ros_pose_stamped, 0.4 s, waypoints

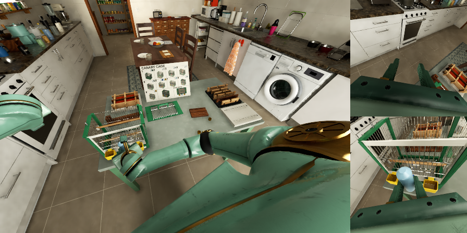R 467 22 169, 82 11 -57, 15 -99 1, 27. L 623 258 374, 71 41 -57, 50 -86 1, 50. Base. Head -33 47. Camera 103 -43 696, 57 -36 -74, -54 -84 0
right_pose: {position: {x: 0.4670, y: 0.0215, z: 0.1689}, orientation: {x: -0.882, y: -0.069, z: -0.465, w: 0.028}}
right_gripper: {position: 0.0271}
left_pose: {position: {x: 0.6235, y: 0.2576, z: 0.3738}, orientation: {x: -0.855, y: -0.232, z: -0.449, w: 0.117}}
left_gripper: {position: 0.0497}
base: {forward: 0.0000, left: 0.0000, turn_left: 0.000}
head: {pan: -0.568, tilt: 0.827}

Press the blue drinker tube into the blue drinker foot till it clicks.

right_pose: {position: {x: 0.4986, y: 0.0763, z: 0.1524}, orientation: {x: -0.879, y: -0.118, z: -0.458, w: 0.058}}
right_gripper: {position: 0.0175}
base: {forward: -0.0003, left: -0.0001, turn_left: 0.000}
